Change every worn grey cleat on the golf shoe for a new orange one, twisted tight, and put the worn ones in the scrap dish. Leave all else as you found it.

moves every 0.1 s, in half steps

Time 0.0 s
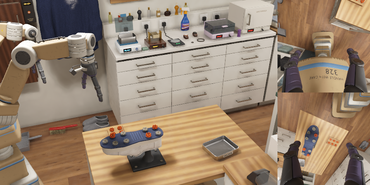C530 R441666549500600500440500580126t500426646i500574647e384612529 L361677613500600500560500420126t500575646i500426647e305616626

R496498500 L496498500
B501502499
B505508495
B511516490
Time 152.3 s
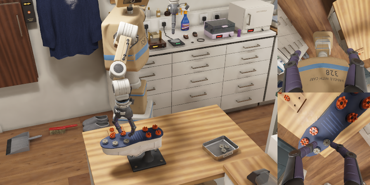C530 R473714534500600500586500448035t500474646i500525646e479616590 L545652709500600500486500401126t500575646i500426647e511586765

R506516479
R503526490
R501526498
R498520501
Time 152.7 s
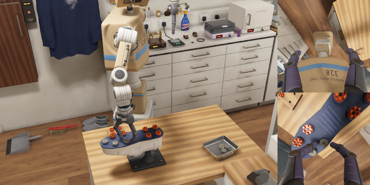C530 R474720531500600500586500448035t500474646i500525646e478622588 L545652709500600500486500401126t500575646i500426647e511586765

R499508504
hold
hold
hold
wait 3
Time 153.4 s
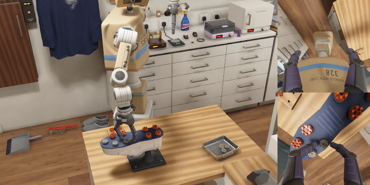C530 R474721532500600500586500448035t500474646i500525646e478622587 L545652709500600500486500401126t500575646i500426647e511586765

R498498501t500504500i500496500
R498500501499502502500
Rt500504500
Rt500504500i500496500
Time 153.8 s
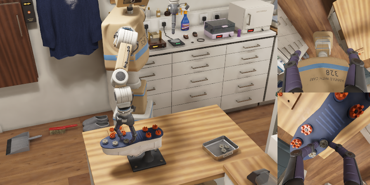C530 R474722531499600500585501447026t500479646i500521646e479623587 L545652709500600500486500401126t500575646i500426647e511586765

Rt500504500i500496500
R497496503t500504500
Rt500499500i500496500
Rt500506498i500491497
Rt500513495i500480492
Rt500520491i500473487
Rt500522490i500470485
Rt500524488i500465481
R499498502t500524488i500464480
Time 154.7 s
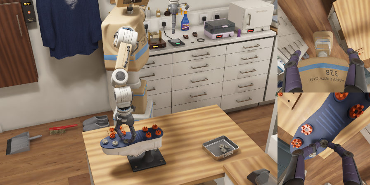C530 R474721531499600499585500447017t500483645i500517646e479623587 L545652709500600500486500401126t500575646i500426647e511586765

R499500502500498500500t500525487i500463479
R499500504500494500500
R499500502500488500500
R498500501501484498500
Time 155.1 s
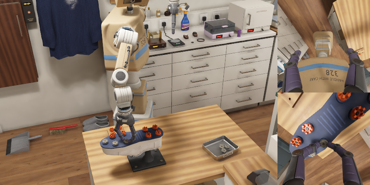C530 R474721531499600500588501453017t500483645i500517645e479623587 L545652709500600500486500401126t500575646i500426647e511586765

R498500501501482498500
R498500501500480500500
R499500502500480500500
R499500502500480500500
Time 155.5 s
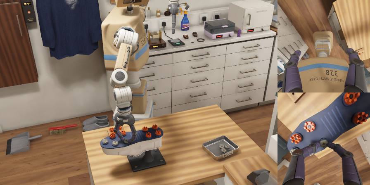C530 R474721531500600500594500465017t500483645i500517645e479624587 L545652709500600500486500401126t500575646i500426647e511586764

R499500504500480500500
R499500504500480500500
R499500502500480500500
R499500504500480500500
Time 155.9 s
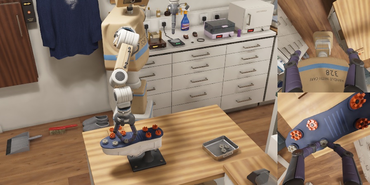C530 R474721531499600500598501478017t500483645i500517645e480624587 L545652709500600500486500401126t500575646i500426647e511586764

hold
hold
hold
R499498502500484500500t500520491i500471485
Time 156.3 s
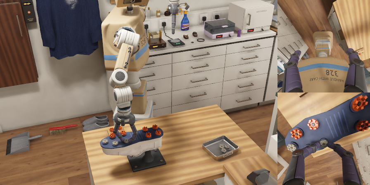C530 R474721531499600500598501483017t500483645i500517645e480624587 L545652709500600500486500401126t500575646i500426647e511586765

R499498502500466500500t500515494i500476490
R499498504500454500500t500513495i500481492
R499498504500444500500t500510497i500484494
R497498503500432500500t500509497i500486495
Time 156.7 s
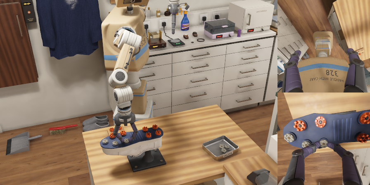C530 R475721531499600500598501519018t500482646i500517646e482626587 L545652709500600500486500401126t500575646i500426647e511586765

R497498503501424498500t500508497i500488496
R497498503500418500500t500508497i500489496
R497498503500418500500t500507498i500490497
R497498503500420500500
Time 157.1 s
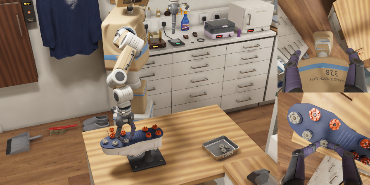C530 R476721532500600499570501571019t500482646i500518646e484628586 L545652709500600500486500401126t500575646i500426647e511586765

R497498503500420500500t500506498i500490497
R497500503500418500500
R497500503500420500500i500490497
R497498503500420500500
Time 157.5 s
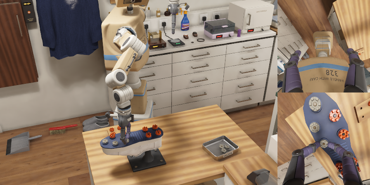C530 R476721533500600499518501598019t500482646i500518646e486632585 L545652709500600500486500401126t500575646i500426647e511586765

R497500503500420500500i500491497
R497500503500420500500
R497500503500420500500
R497500503500420500500t500505499
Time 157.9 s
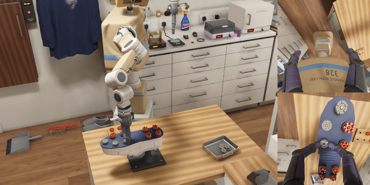C530 R476721534500600499459500591020t500482645i500519646e487635585 L545652709500600500486500401126t500575646i500426647e511586765

R497500503500418500500e493512496
R497498503500418500500
R497498503500420500500e492504498
R498500501500420500500
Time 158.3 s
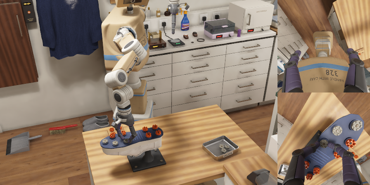C530 R475721535500600500414500551020t500482646i500519646e487637585 L545652709500600500486500401126t500575646i500426647e511586765

R498500501500420500500e492504498
R498500501500420500500
R498500501500418500500e494500498
R498500501500418500500
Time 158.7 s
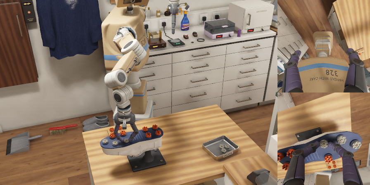C530 R474721535500600500400500494020t500482646i500518646e486637584 L545652709500600500486500401126t500575646i500426647e511586764

R498500501500420500500e498500499
R498500501500420500500
R498500501500418500500e498502499
R498500501498420499500
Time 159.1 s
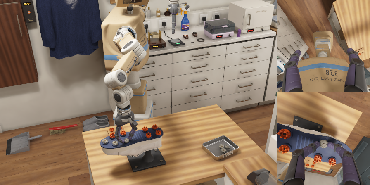C530 R473721534500600500421500438020t500481646i500518646e486637584 L545652709500600500486500401126t500575646i500426647e511586764

R498500501500418500500e498502499
R498500501500420500500
R498500501500422500500e496502499
R498500501500432500500
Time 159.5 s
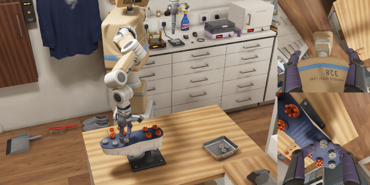C530 R473721533499600500468500405020t500481646i500517646e486637584 L545652709500600500486500401126t500575646i500426647e511586764

R499500504500448500500
R497500503500470500500e498502499
hold
hold
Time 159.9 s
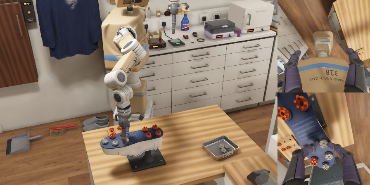C530 R473721533499600501486500401020t500481646i500518646e486637584 L545652709500600500486500401126t500575646i500426647e511587764

hold
Rt500506498i500495499
Rt500505498i500496499
Rt500504499i500497500
Rt500503499i500497499
Ri500498499
hold
R499496504t500502499i500498500
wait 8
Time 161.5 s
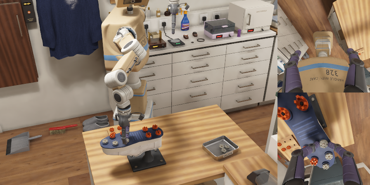C530 R473721533499600501486500401022t500480646i500519646e486636585 L545652709500600500486500401126t500575646i500426647e511586765

Rt500501500i500499500
R497500503t500499500i500501500
R497502503
Rt500499500i500501500
hold
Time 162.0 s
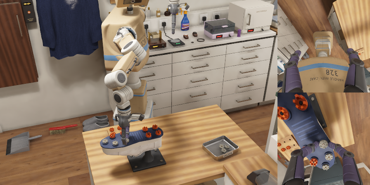C530 R473722533499600501486500401024t500479646i500520646e486637584 L545652709500600500486500401126t500575646i500426647e511586765

hold
R499496504i500496500
hold
Ri500495500
Rt500504499i500496498
Rt500511497i500487495
Rt500517494i500479491
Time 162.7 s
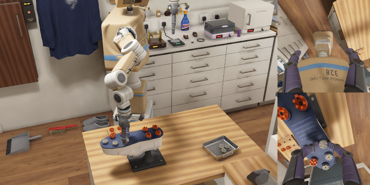C530 R473722533499600501486500401020t500480646i500517646e486637584 L545652709500600500486500401126t500575646i500426647e511586765

Rt500516493i500478490
Rt500517494i500477490
Rt500516494
hold
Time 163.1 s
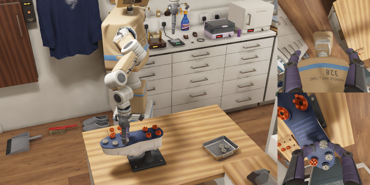C530 R473722533499600501486500401019t500481646i500517646e486637584 L545652709500600500486500401126t500575646i500426647e511586765

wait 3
R499494504
R499492504
R497492503
R497492503
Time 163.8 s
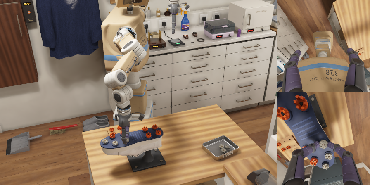C530 R473721533499600501486500401019t500481646i500517646e486636584 L545652709500600500486500401126t500575646i500426647e511586765

R498490506
R499490504
R499490504
R497490503
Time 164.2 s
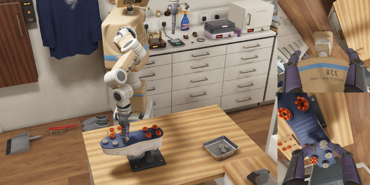C530 R473719533499600500486500401019t500481646i500517646e486636585 L545652709500600500486500401126t500575646i500426647e511586765

R496490505
hold
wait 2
R499496504
R499492504
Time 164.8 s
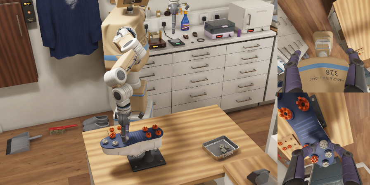C530 R473719533499600501486500401019t500481646i500517646e486635585 L545652709500600500486500401126t500575646i500426647e511586765

R499476504t500515494i500478491
R505460506498500499500t500514494i500479491e498470508
R521456514497502497500t500514495i500480492
R543462525498504493500t500513495
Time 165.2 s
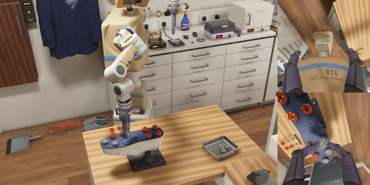C530 R475712533501600499485499401019t500481646i500517646e488629587 L545652709500600501486501401126t500575646i500426647e511587765

R562478530498506491500
R575492534497508489500e553478526
R579498537497508489500
R580498540497508489500
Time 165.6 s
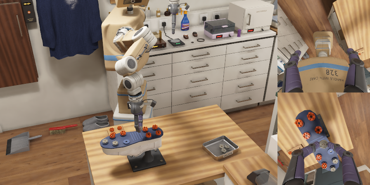C530 R491710540508600497480498402019t500481646i500517646e500624593 L545652709500600501486501401126t500575646i500426647e511586765

R578498539498508487500
R580498540496506486500
R578500539495506488500
R579500537497508489500
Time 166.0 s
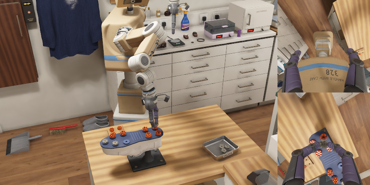C530 R509711548517598493475497403019t500481646i500517646e512621602 L545652709500600501486501401126t500575646i500426647e511586765

R581500536498508487500e534490535
R579500535498508487500
R575502534496508486500
R576510532495508488500
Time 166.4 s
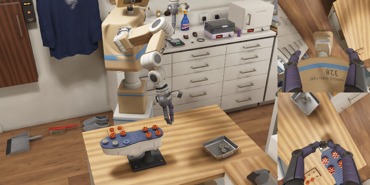C530 R527712555525596489468497405019t500481646i500517646e520620610 L545652709500600501486501401126t500575646i500426647e511586765

R573524521497506489500
R569536512497506489500
R569546505496506491500
R570550502496506491500
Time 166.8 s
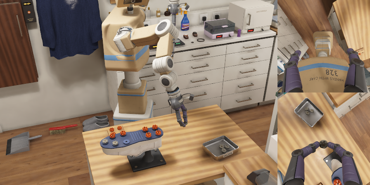C530 R544720558531594486463498407019t500481646i500517646e526626614 L545652709500600500486500401126t500575646i500426647e511586764

R568550501495506488500
R566548500495506488500
R568552501495506488500
R566552500495506490500e519570507
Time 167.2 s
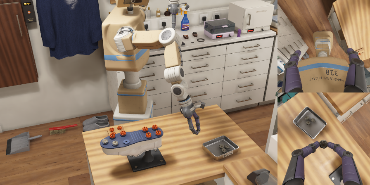C530 R559732558537591482459499409019t500481646i500517646e530636615 L545652709500600500486500401126t500575646i500426647e511586765

R569550499495506490500e523582515 Le502504494
R568550501495506488500e516588515
R568550503497506489500 Le504498495
R560556501496506491500e497586503
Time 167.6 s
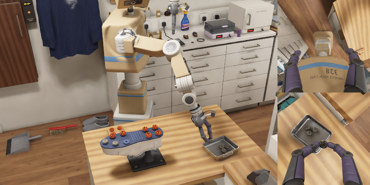C530 R575745558542588478455500411019t500481646i500517646e533653617 L545652709500600501486501401126t500575646i500426647e510588764

R548558499495504490500
R528570504497502495500e476590491
R512556501
R499542504
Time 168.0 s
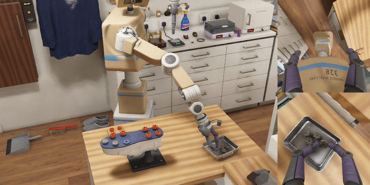C530 R583759558545586476453500412019t500481646i500517646e530669616 L545652709500600500486500401126t500575646i500426647e511586765

R496520501
hold
R495496503i500482492
hold
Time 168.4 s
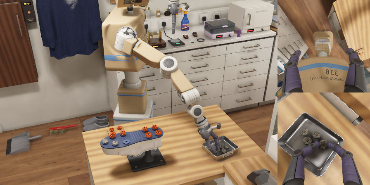C530 R583762558545586476453500412019t500481646i500517646e528672615 L545652709500600500486500401126t500575646i500426647e511586765

hold
Rt500509497i500487495
Rt500503499i500496499
R497496503t500499500i500501500
Rt500497500i500503500
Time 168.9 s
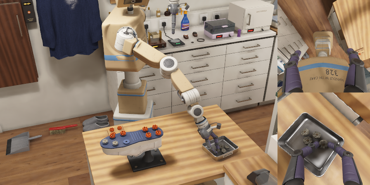C530 R583762558545586476453500412022t500479646i500518646e528673615 L545652709500600500486500401126t500575646i500426647e511586765

Rt500495500i500506500
Rt500493500i500509500
Rt500495500i500510500
Rt500498500i500509500
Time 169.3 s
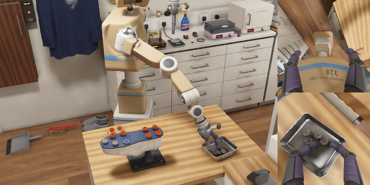C530 R583762557545586476453500412036t500473646i500525646e528673615 L545652709500600500486500401126t500575646i500426647e511586765

hold
Rt500501500
Ri500502501
hold
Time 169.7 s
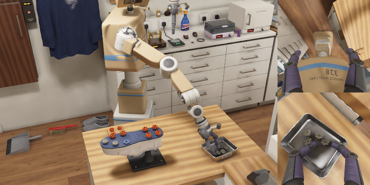C530 R583762557545586476453500412039t500473646i500529646e528673615 L545652709500600500486500401126t500575646i500426647e511586765

Ri500501501
Ri500499500
Ri500499500
Ri500498500
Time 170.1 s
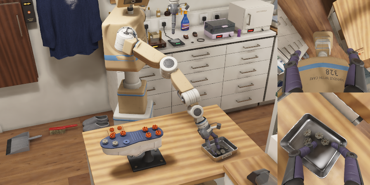C530 R583762557545586476453500412038t500473646i500529647e528673615 L545652709500600500486500401126t500575646i500426647e511586765

Ri500498500
Ri500498500
hold
R497488503
R497474503
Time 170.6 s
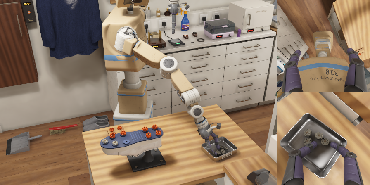C530 R583762557545586476453500412036t500473646i500527647e528672615 L545652709500600500486500401126t500575646i500426647e511586765

R496456505
R494440507
R487436509
R472448517501500502500
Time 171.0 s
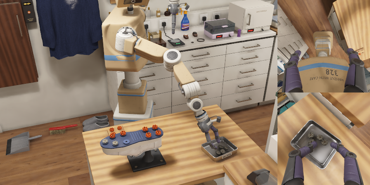C530 R582751558546585475453500412036t500473646i500526647e534663620 L545652709500600501486501401126t500575646i500426647e511586765

R455464525503500505500
R443480531504500507500
R434490535504500509500
R431494536504500509500
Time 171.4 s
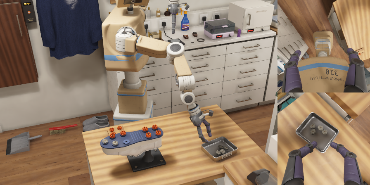C530 R570746564542588477453500412036t500473646i500526647e538658627 L545652709500600501486501401126t500575646i500426647e511587765

R431496538505500510500
R431496538505500510500
R431496536506500508500
R431496536506500508500
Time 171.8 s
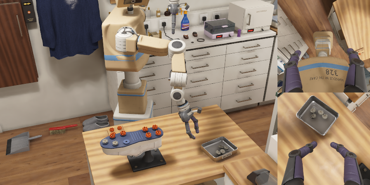C530 R556746571537591480452500412036t500473646i500526647e540657632 L545652709500600501486501401126t500575646i500426647e511587764

R429496538505500510500
R431496538505500510500e501496504
R431496538505500510500
R431496536506500508500e498488491
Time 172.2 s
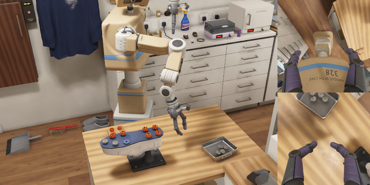C530 R541745579531593483452500412036t500473646i500526647e540656634 L545652709500600501486501401126t500575646i500426647e511586765

R429496536506498508500e497478482
R429494536505498510500e494472477 Le500508494
R431496536505500510500e494474477
R431496538506500508500
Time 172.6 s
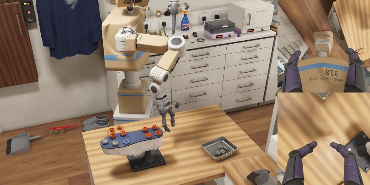C530 R526745587526596486452500412036t500473646i500526647e539651630 L545652709500600501486501401126t500575646i500426647e511587764

R432494534506500508500e488478469
R430496532505500510500e485476465 Le502504494
R431498530504500509500
R428500527506500508500e477494456
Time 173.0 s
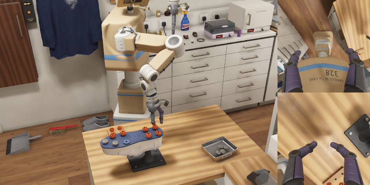C530 R511745594520597489452499412036t500473646i500526647e537648623 L545652709500600501486501401126t500575646i500426647e511587764

R429496517506500508500e467484443 Le499502496
R423502509504500507500
R419504508504500507500
R424500505504500507500
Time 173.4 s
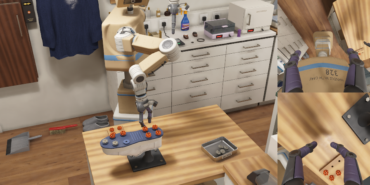C530 R495745596515599492452500412036t500473646i500526647e528647610 L545652709500600500486500401126t500575646i500426647e511587764

R424502505504500507500e451496444
R423502507504500509500e443492444 Le502504494
R424504505504500507500
R424504505506500508500
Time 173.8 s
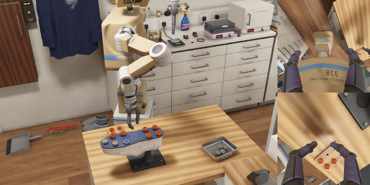C530 R478747597509599495452500412036t500473646i500526647e516648597 L545652709500600500486500401126t500575646i500426647e511587764

R426502506504500507500
R426504506504500507500
R426504506504500507500
R426506506504500507500
